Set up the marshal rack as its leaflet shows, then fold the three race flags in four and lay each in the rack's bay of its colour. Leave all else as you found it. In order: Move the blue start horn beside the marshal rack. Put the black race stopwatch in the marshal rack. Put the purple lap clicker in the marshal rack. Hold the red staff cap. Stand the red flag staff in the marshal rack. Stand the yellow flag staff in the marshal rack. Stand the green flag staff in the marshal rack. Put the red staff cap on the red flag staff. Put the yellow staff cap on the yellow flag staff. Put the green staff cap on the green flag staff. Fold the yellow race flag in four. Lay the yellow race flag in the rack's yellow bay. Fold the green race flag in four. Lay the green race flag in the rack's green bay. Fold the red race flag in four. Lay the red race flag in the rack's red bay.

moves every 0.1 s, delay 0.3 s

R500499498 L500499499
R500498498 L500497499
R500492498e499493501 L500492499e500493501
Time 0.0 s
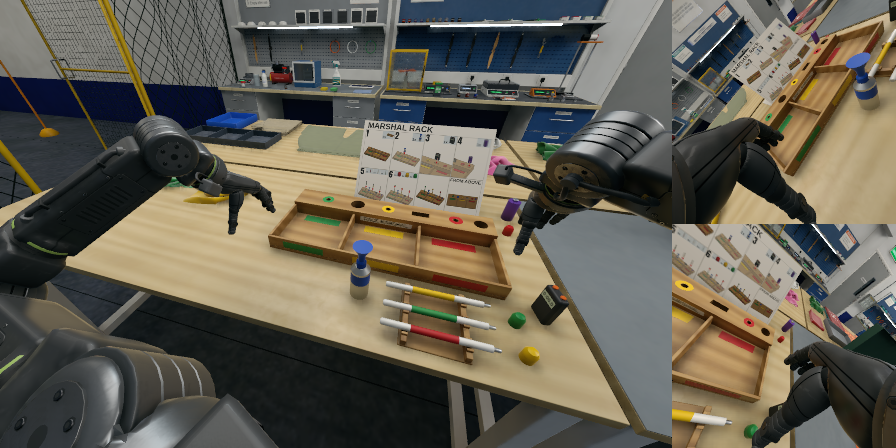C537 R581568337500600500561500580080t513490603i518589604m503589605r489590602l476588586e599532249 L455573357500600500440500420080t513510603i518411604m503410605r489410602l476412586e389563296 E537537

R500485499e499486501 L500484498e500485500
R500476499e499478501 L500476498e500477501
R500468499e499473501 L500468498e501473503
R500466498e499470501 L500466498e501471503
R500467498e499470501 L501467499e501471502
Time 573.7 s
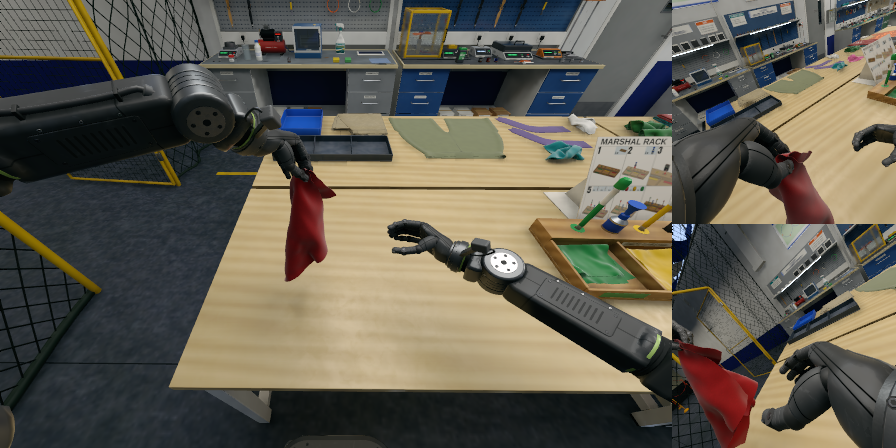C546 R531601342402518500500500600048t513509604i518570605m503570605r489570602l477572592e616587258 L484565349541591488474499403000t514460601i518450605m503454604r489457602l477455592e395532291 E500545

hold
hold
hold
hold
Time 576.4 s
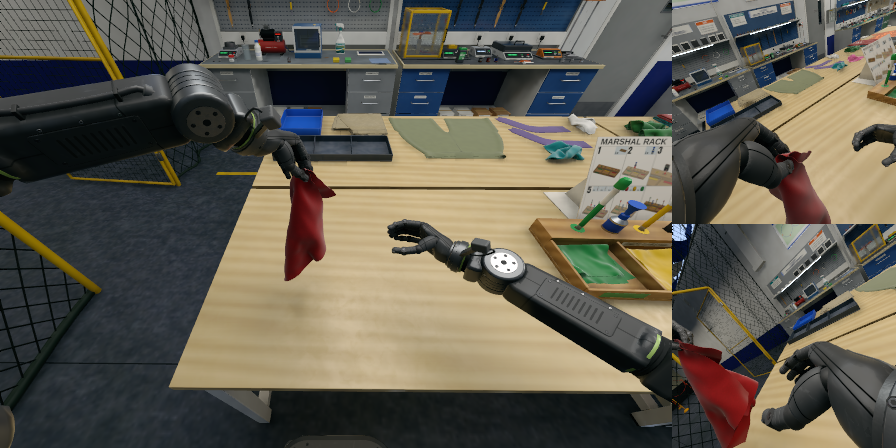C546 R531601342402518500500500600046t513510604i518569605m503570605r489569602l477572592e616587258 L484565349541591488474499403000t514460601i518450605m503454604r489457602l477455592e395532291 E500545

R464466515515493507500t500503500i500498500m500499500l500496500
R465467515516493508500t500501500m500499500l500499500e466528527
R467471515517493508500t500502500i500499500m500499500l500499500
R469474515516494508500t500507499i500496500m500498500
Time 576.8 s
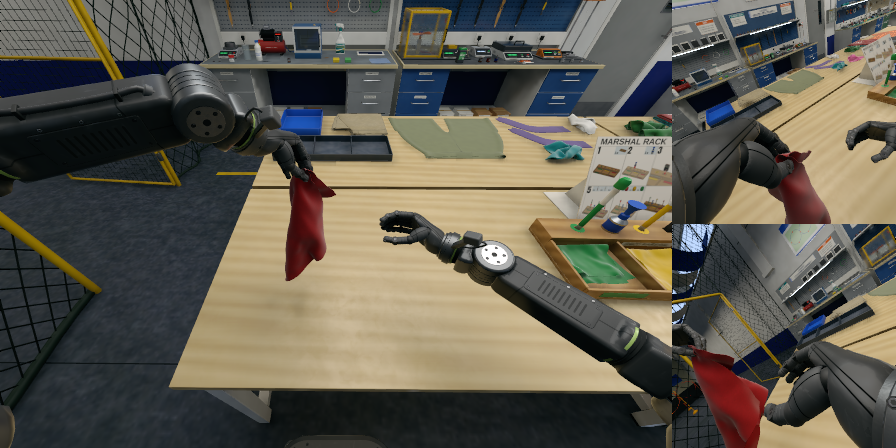C546 R523594345401512497496490599035t513516605i518563605m503563605r489563602l477566592e610593265 L484565349541591488474499403000t514460601i518450605m503454604r489457602l477455592e395532291 E500545

R470479513513495506500t500501500i500500501m501500500
R471482512508497504500t500499500i500500501m500499500
R472485510i500501500
R473487507m500499500
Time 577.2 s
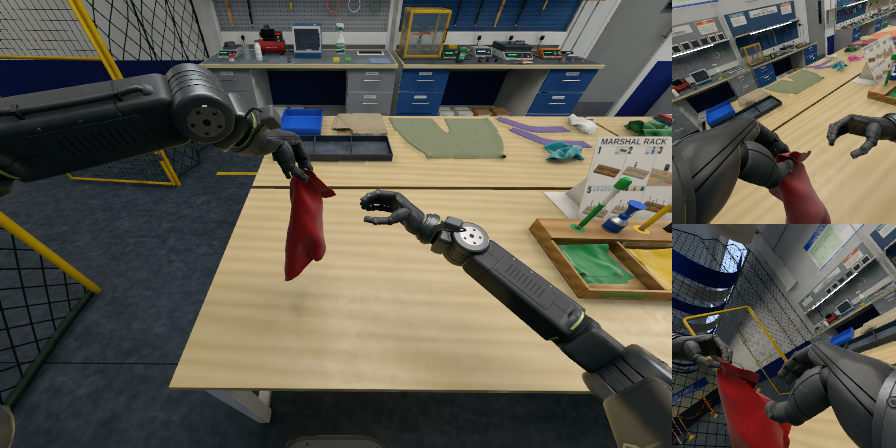C546 R513584350401505490489472595029t513520604i518561605m503562605r489562602l477564592e598602273 L484565349541591488474499403000t514460601i518450605m503454604r489457602l477455592e395532291 E500545

R475491504
R478494502t500499500
R481498500
R483499499
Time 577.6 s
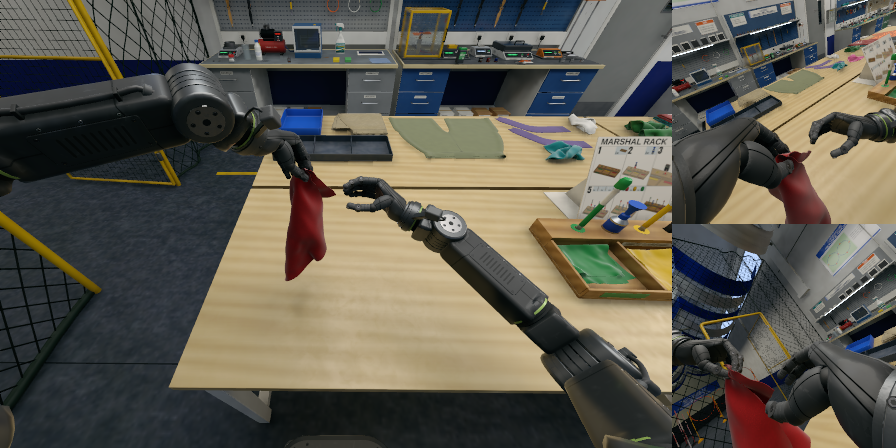C546 R504580354401503488488466593031t513518604i518561605m503562605r489562602l477564592e592602279 L484565349541591488474499403000t514460601i518450605m503454604r489457602l477455592e395532291 E500545

R485500497
R487499497
R490499496
R493499497
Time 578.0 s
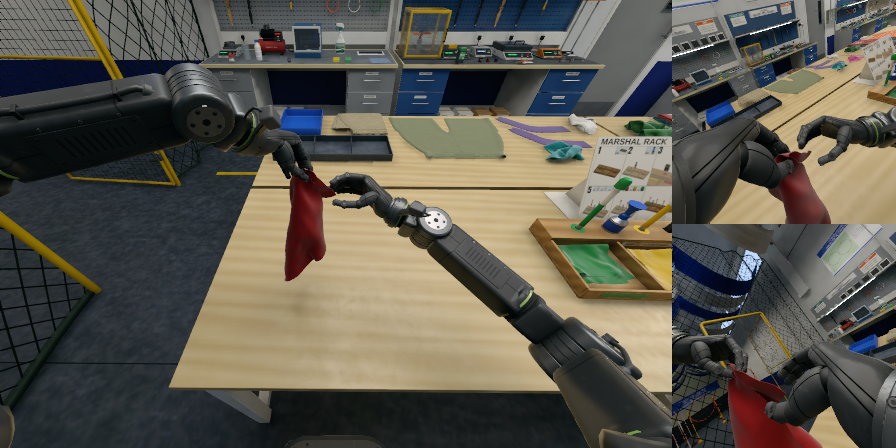C546 R498579354401503489488467594032t513517604i518562605m503561605r489562602l477564592e589601282 L484565349541591488474499403000t514460601i518450605m503454604r489457602l477455592e395532291 E500545

hold
hold
hold
R500499499
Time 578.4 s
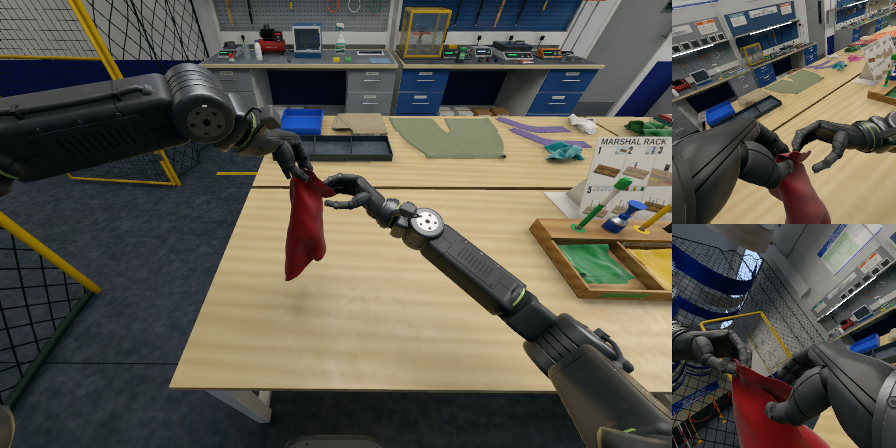C546 R494579353401503489488466593032t513517604i518562605m503561605r489562602l477564592e588601283 L484565349541591488474499403000t514460601i518450605m503454604r489457602l477455592e395532291 E500545

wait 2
Rt500501500r500496500l500496500
Rt500505500i500497500m500499500
Rt500502500i500498500m500498500r500498500l500499500
Rt500502500m500499500r500499500l500499500
Rt500506499i500496500m500498500
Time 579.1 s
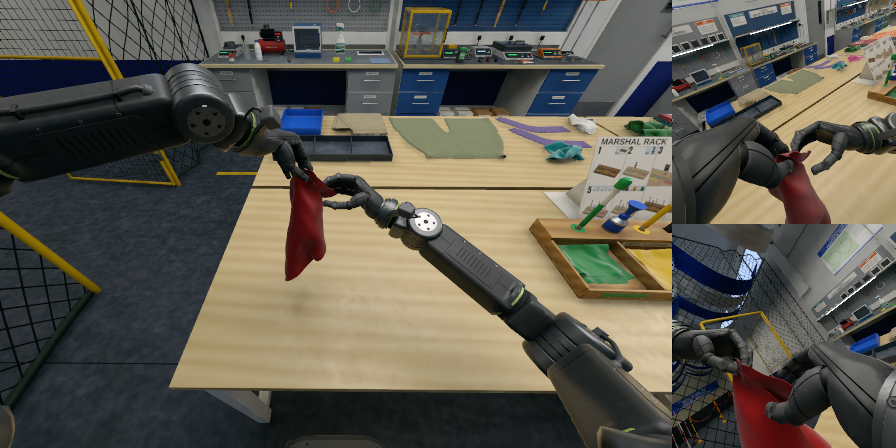C546 R494579353401503489488467594031t513517604i518562605m503561605r489560602l476562592e588601283 L484565349541591488474499403000t514460601i518450605m503454604r489457602l477455592e395532291 E500545

Rt500501500i500499500m500500501
Rt500505499i500497499m500499500r500496500l500496500
Rt500500501i500498500m500498500r500498500l500498500
Rt500499500i500499500m500499499r500497500l501497500
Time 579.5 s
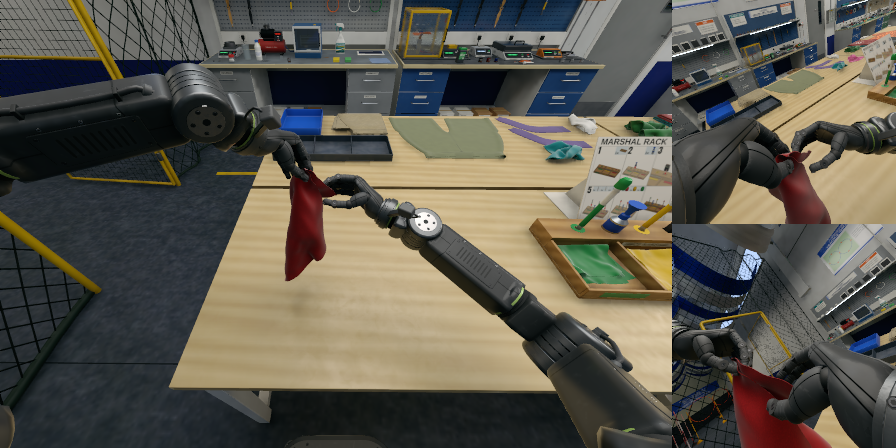C546 R494579353401503489488467594023t513523604i518557605m503559605r490559602l476561592e588601283 L484565349541591488474499403000t514460601i518450605m503454604r489457602l477455592e395532291 E500545

Rt500503499i500498500m500498499
Rt500499500i500501500m500499500
Rt500504499i500498499
Rt501507499i500496499m500498500
Rt501511497i500495499
Rt500498501i500501501m500498500
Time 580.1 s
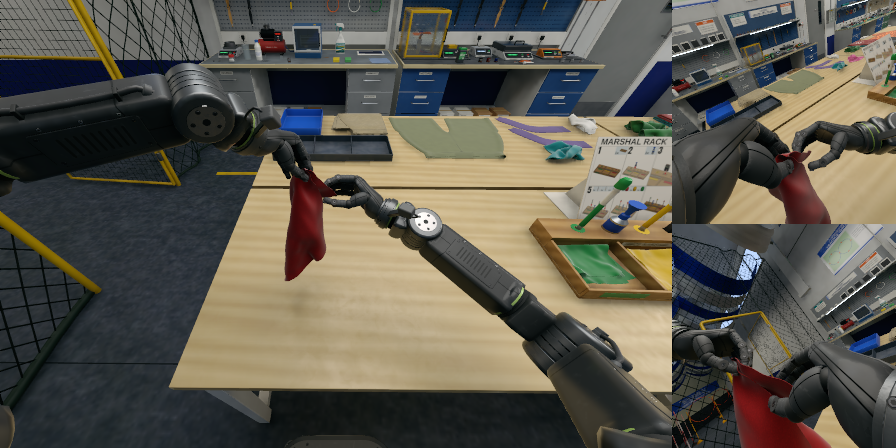C546 R494579353401503489488467594020t513524604i518556605m503558605r490555602l477557592e588601283 L484565349541591488474499403000t514460601i518450605m503454604r489457602l477455592e395532291 E500545

Rt499497501m500500501
Rt500500501i499500500m500499500r500497500l500497500
Rt500499501i500497500m500496500
Rt500501500i500498500m500499500
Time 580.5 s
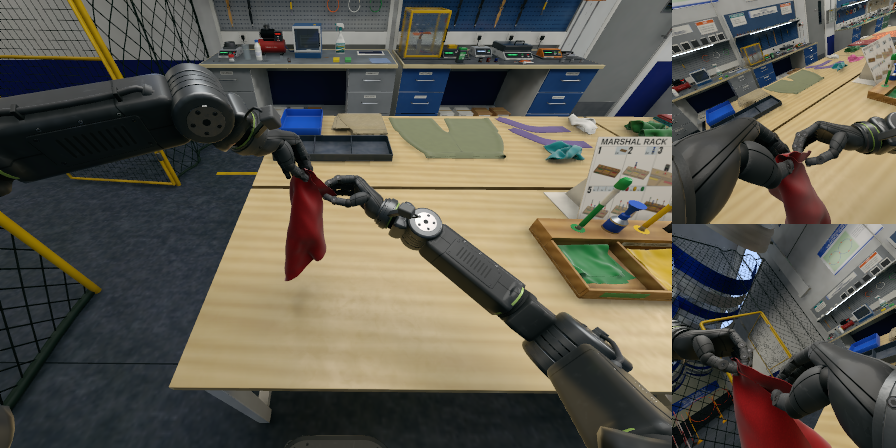C546 R494579353401503489488467594012t513530603i518553605m503556605r490555602l477557592e588601283 L484565349541591488474499403000t514460601i518450605m503454604r489457602l477455592e395532291 E500545

Rt499498501i500500501m500499500
Rt500501500i500501500
Rt500505498i500498499m500498499
Rt500502500i500496500m500495500r500497500l500497500
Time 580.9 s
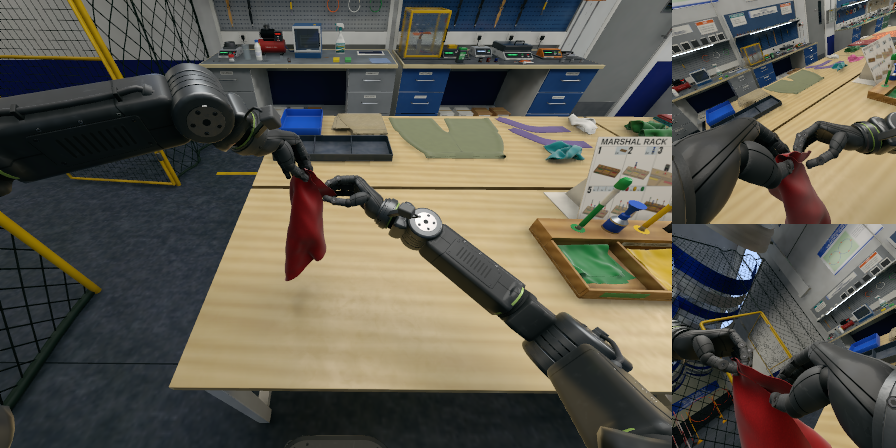C546 R494579353401503489488467594013t513528604i517553605m503554605r490552602l477554592e588601283 L484565349541591488474499403000t514460601i518450605m503454604r489457602l477455592e395532291 E500545

Rt500502500i500498500m500499500
Rt500504499i500497499r500498500
Rt500498500i501500500m499500500
Rt500502500i500498500m500498500r500498500l500498500
Rt500497501i500501501m500498500
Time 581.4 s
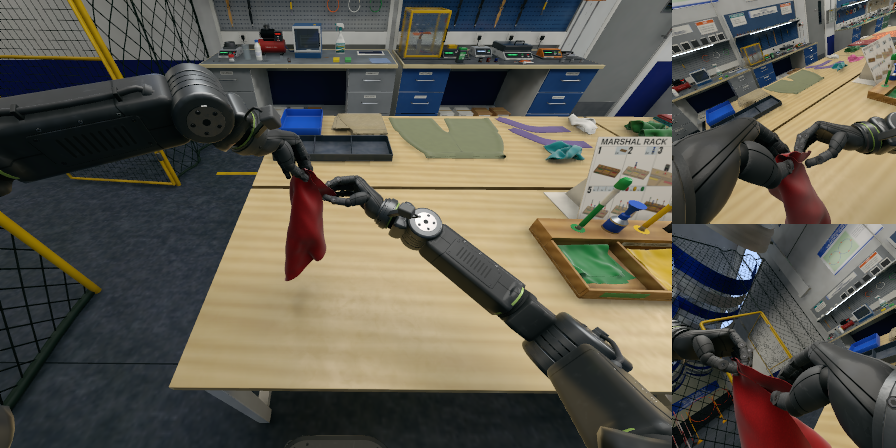C546 R494579353401503489488467594005t513533603i517549604m503552605r490550602l477551592e588601283 L484565349541591488474499403000t514460601i518450605m503454604r489457602l477455592e395532291 E500545

Rm501500500
Rt500504499i500498499m500498499
Rt500499500i500499500m500501500
Rt500503499i500498499m500499500
Rt501506498i500497499m500498500
Rt501509497i500495498m500497499
Rr500497500l500497500
hold
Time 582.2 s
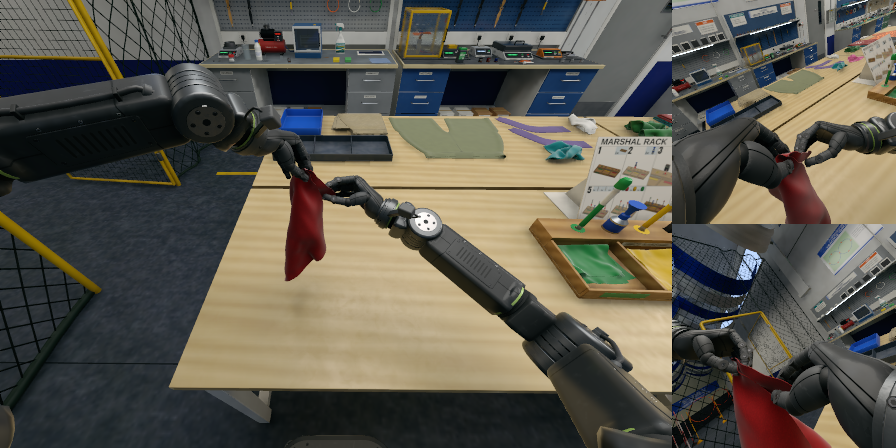C546 R494579353401503489488467594002t513534603i518547604m503549605r490548602l477549592e588601283 L484565349541591488474499403000t514460601i518450605m503454604r489457602l477455592e395532291 E500545

Rr500497500l500497500
hold
hold
hold
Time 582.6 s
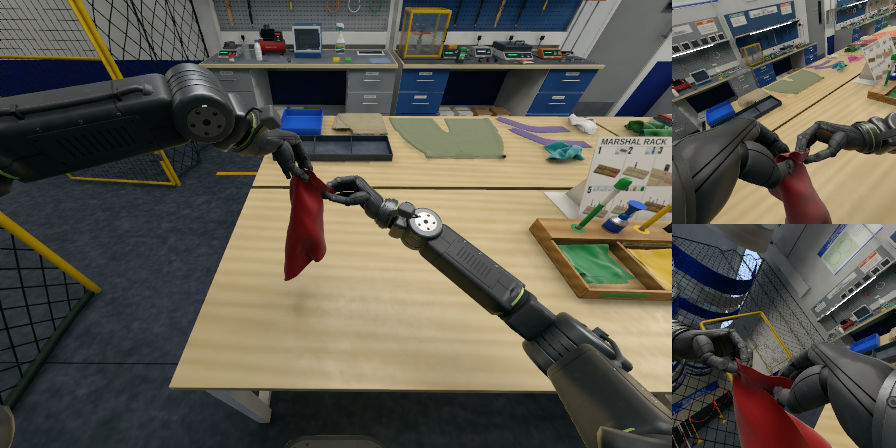C546 R494579353401503489488467594000t513537602i518546604m503547604r490544602l477546592e588601283 L484565349541591488474499403000t514460601i518450605m503454604r489457602l477455592e395532291 E500545

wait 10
Re495505499
Re490511496
Re484517493
Re479521491
R500498498500501498500 L500498499500499499500
R502496498499502496500e503497501 L501496498500497497500
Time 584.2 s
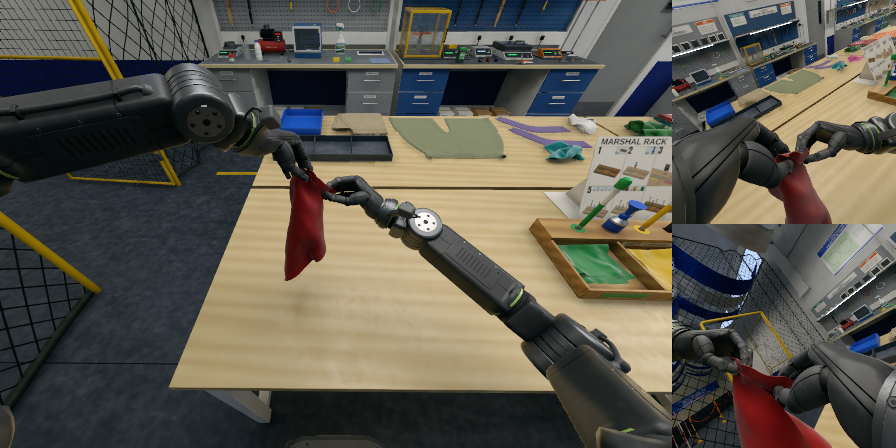C546 R494579353401503489488466593000t513537602i518546604m503547604r490544602l477546592e586604282 L484565349541591488474499403000t514460601i518450605m503454604r489457602l477455592e395532291 E500545

R504491497498504492500e524474510 L502493498499495494500
R506487496497505489500e536456515 L503490497499493491500
R508484495496506487500e538449516 L503489497499492489500
R509483495496506486500e528460511 L504489497499491488500
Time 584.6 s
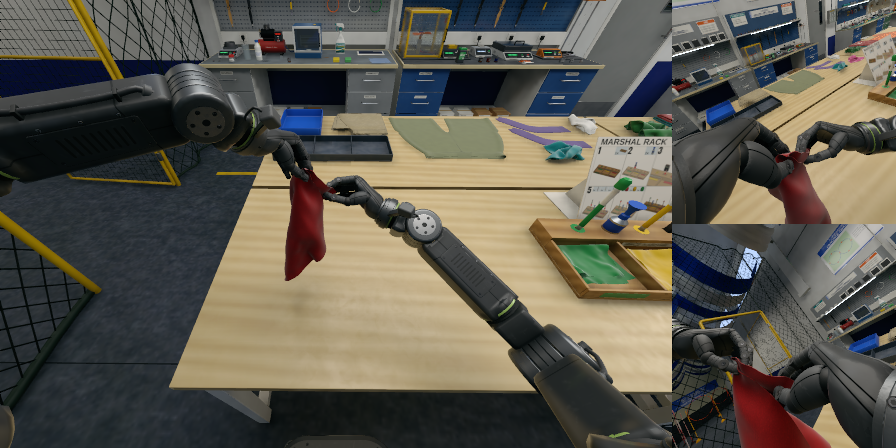C546 R494579353401506490488467594000t513537602i518546604m503547604r490544602l477546592e586604281 L484565349542590489476500403000t514460601i518450605m503454604r489457602l477455592e395532290 E500545

R509482495495506485500e514477507 L505490497498490488500
R508482495495506485500e506487505 L506490497498491487500
R507481496495507485500 L508489496499491487500
R507480496496507485500 L510488495499491487500
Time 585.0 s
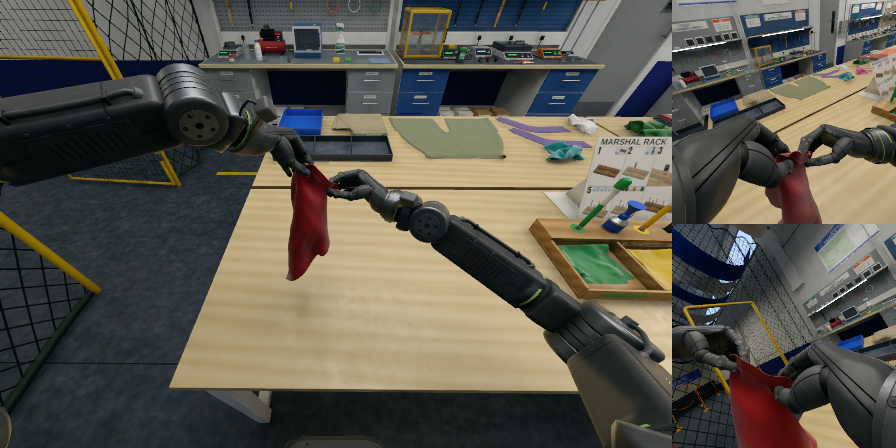C546 R496575352402519495490473596000t513537602i518546604m503547604r490544602l477546592e596591285 L485561349553584492484501401000t514460601i518450605m503454604r489457602l477455592e393533289 E500545

R508480496496507485500 L510490495499492488500
R509480495495506484500 L509492495499494490500
R509481494494505484500 L506495497500496493500e501499500
R509481494493504484500
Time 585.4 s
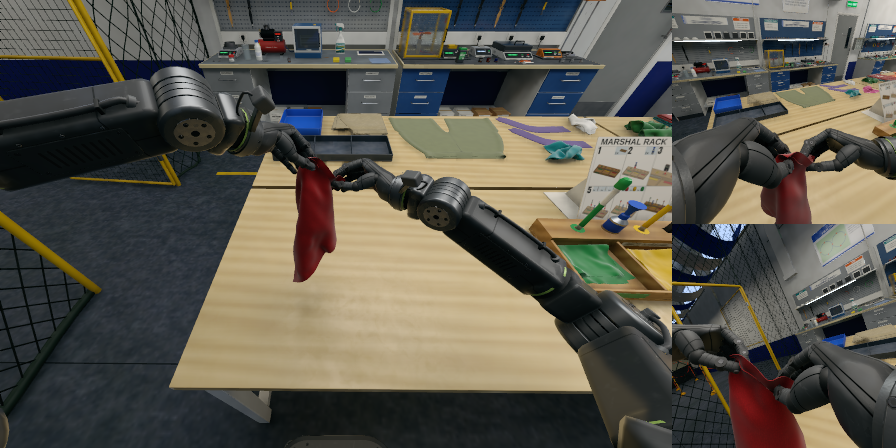C546 R499569351406535500493479598000t513537602i518546604m503547604r490544602l477546592e597588287 L488558348565576497495500400000t514460601i518450605m503454604r489457602l477455592e392533288 E500545

R508480494493504485500
R508480494493504485500 L501499498
R507479494493504485500
R506479494493503484500
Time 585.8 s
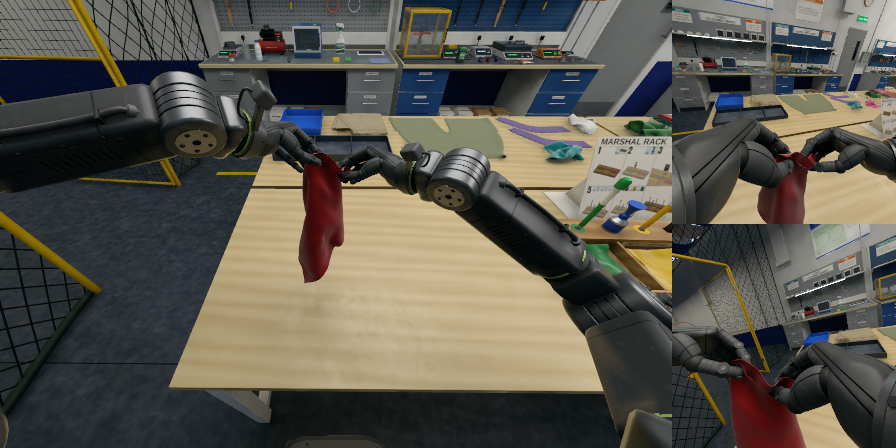C546 R502564350414551503496487599000t513537602i518546604m503547604r490544602l477546592e598579291 L490556348571571500499500400000t514460601i518450605m503454604r489457602l477455592e392533288 E500545

R505480495493503486500e493467515
R504484495495502489500e495469511
R503489496496502492500t501504499
hold
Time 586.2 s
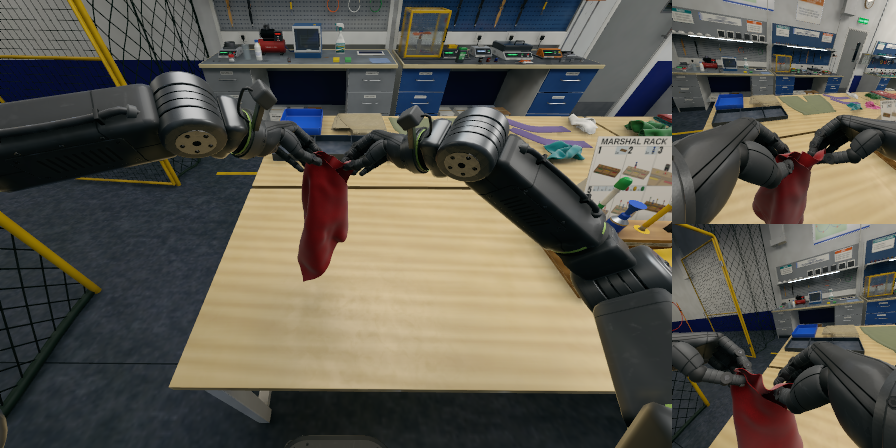C546 R504558349424564502498495600000t513537602i518546604m503547604r490544602l477546592e596569296 L490556348571571500499500400000t514460601i518450605m503454604r489457602l477455592e392532288 E500545

R502497498
R501498498i499496499m500499500l500499500
Rr500499500
Rt501504498
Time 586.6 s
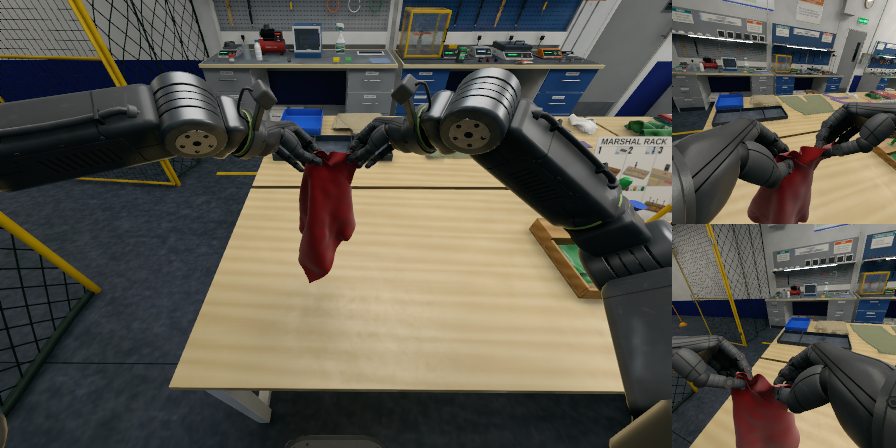C546 R505555348430571500500500600000t513538602i518547604m503547604r490544602l477546592e596564298 L490556348571571500499500400000t514460601i518450605m503454604r489457602l477455592e392533288 E500545

Rt501505498i500495499m500499500
hold
hold
Rm500499500r500499500l500499500 L501500499
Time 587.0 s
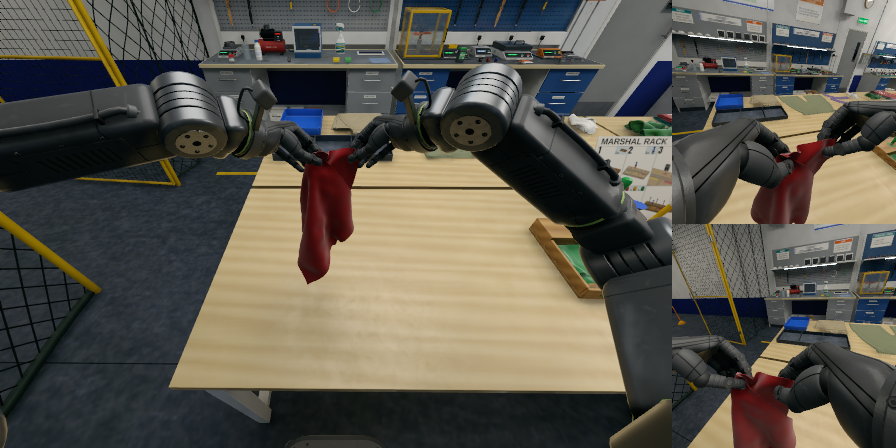C546 R506554348430571500500500600000t513538602i517547605m503547604r490543602l477545592e596563298 L490556348571571500499500400000t514460601i518450605m503454604r489457602l477455592e392533288 E500545

Ri499495498
hold
Rt501506498
hold
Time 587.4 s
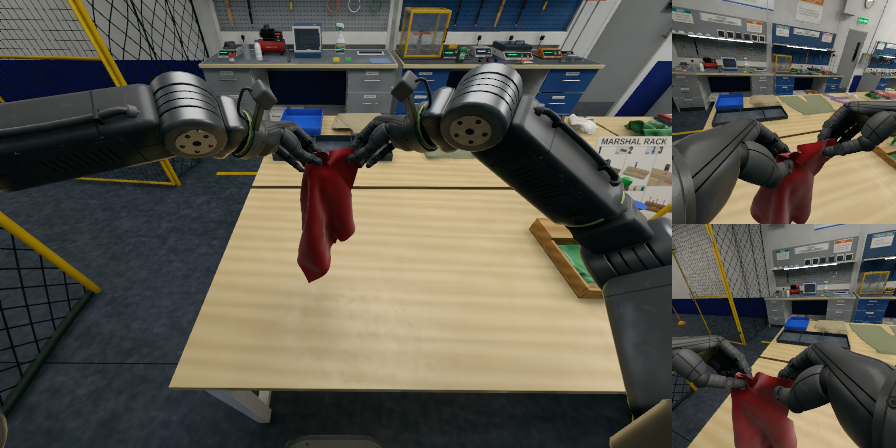C546 R506554348430571500500500600000t513537602i518546605m503546604r490543602l477545592e596563298 L490556348571571500499500400000t514460601i518450605m503454604r489457602l477455592e392533288 E500545

hold
Rm500499499
hold
hold
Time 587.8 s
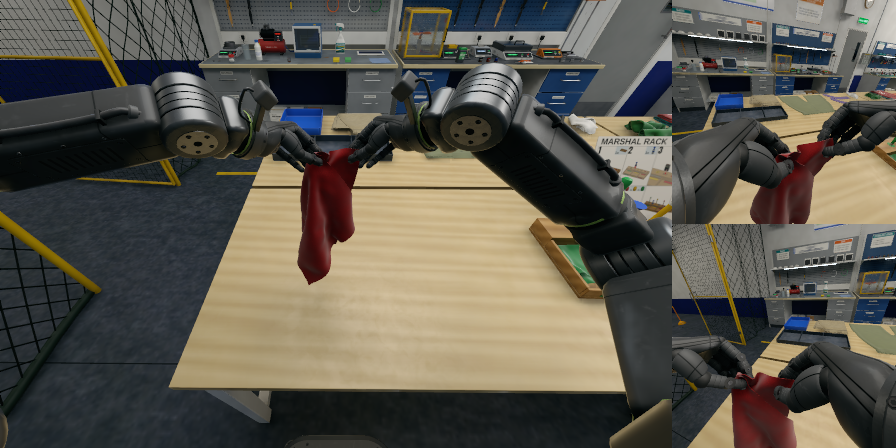C546 R506554348430571500500500600000t512538602i517546605m503546604r490542602l477544592e596563298 L491556348571571500499500400000t514460601i518450605m503454604r489457602l477455592e392533288 E500545

hold
hold
Lt501494497i499508497m500500499r500496500l500497500
Lt499509502i500498499m500492501r500490500l499491501
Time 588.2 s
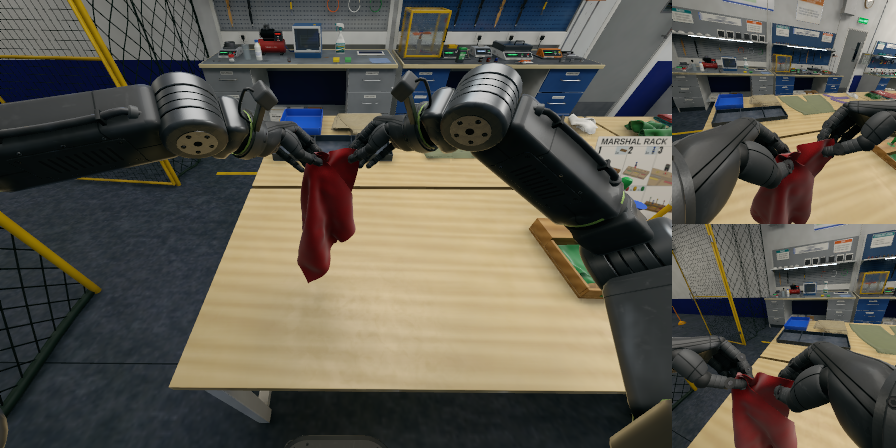C546 R506554348430571500500500600000t512538602i517546605m503547604r490542602l477544592e596563298 L491556348571571500499500400000t514460601i518450605m503454604r489457602l477455592e392533288 E500545

Lt499521503i500489500m500488501r500480501l500484500
Lt499524503i500487500m500486501r500485500l500487500
Lm500490501r500490499
Lt500508500m500494500r500496499l501494499
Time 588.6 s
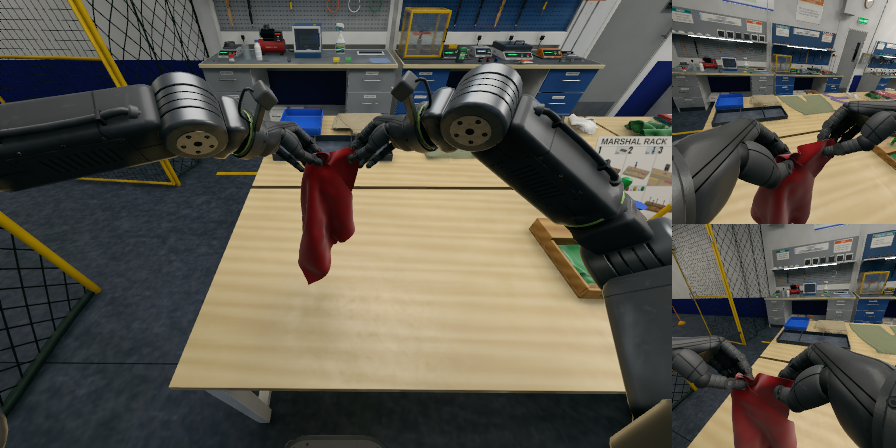C546 R506554348430571500500500600000t512538602i517546605m503547604r490542602l477544592e596563298 L491556348571571500499500400001t513464602i517450605m503450604r489451602l476450592e392533288 E500545

Lt500502500
hold
hold
hold
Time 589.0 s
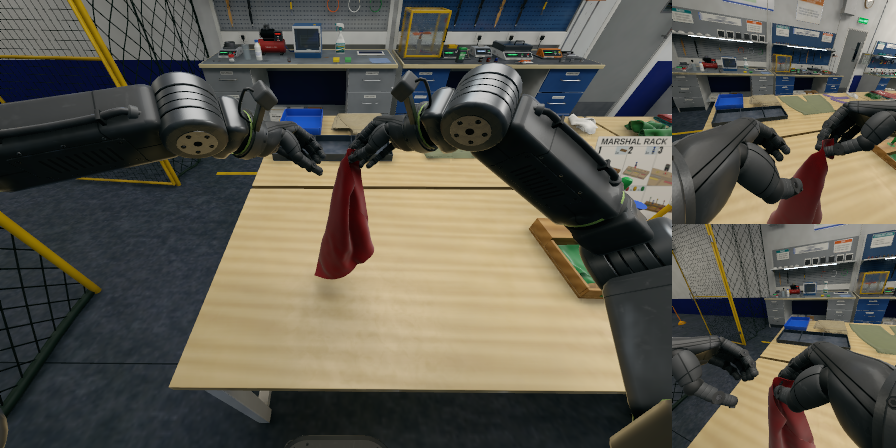C546 R506554348430571500500500600000t512538602i517546605m503547604r490542602l477544592e596563298 L491556348571571500499500400034t512484604i517437605m503438605r489438602l477438592e392533288 E500545

hold
hold
hold
hold
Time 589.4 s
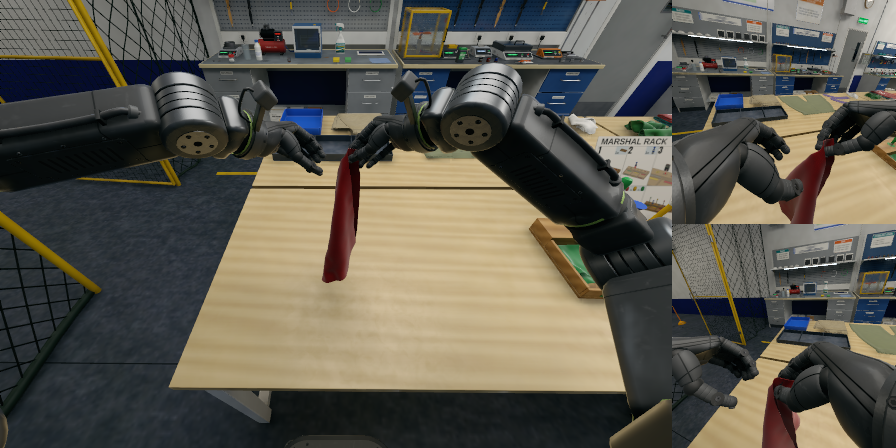C546 R506554348430571500500500600000t512538602i517546605m503547604r490542602l477544592e596563298 L491556348571571500499500400034t512484604i517437605m503437605r489437602l477436591e392533288 E500545

L490500501500500497500t500503500i500497500m500497500r500497500l500497500
L480501502500500493500
L466506501499499488500t500505500i500496500m500496500r500496500l500496500
L458512499500500486500r500497500l500497500
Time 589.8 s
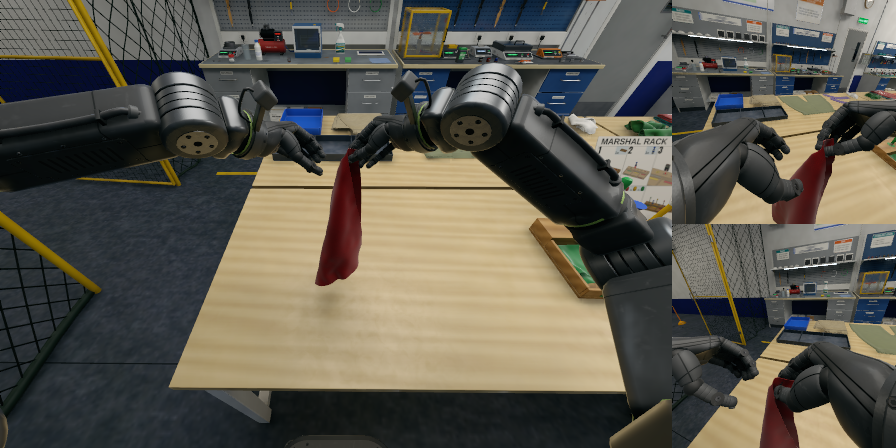C546 R506554348430571500500500600000t512538602i517546605m503547604r490542602l477544592e596563298 L490556348571571500499500400034t512484604i517437605m503437605r489437602l477435591e392533288 E500545

L455526495500500484500
L457538492500500484500
L460548488500500484500e474531462
L464553485500500485500
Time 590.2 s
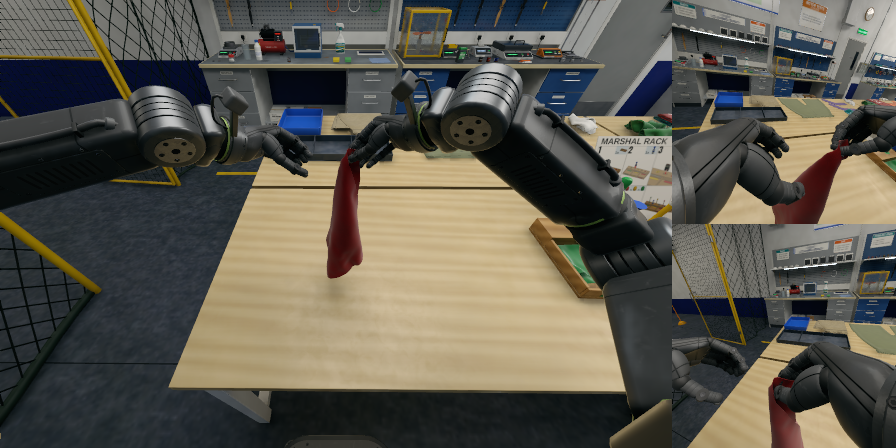C546 R506554348430571500500500600000t512538602i517546605m503547604r490542602l477544592e596563298 L481558348579562499499500400043t512489604i517433605m503433605r489433602l477431591e383541279 E500545

L467553486500500486500
L471553488499500486500
L475550493499499487500
L479548496500499488500
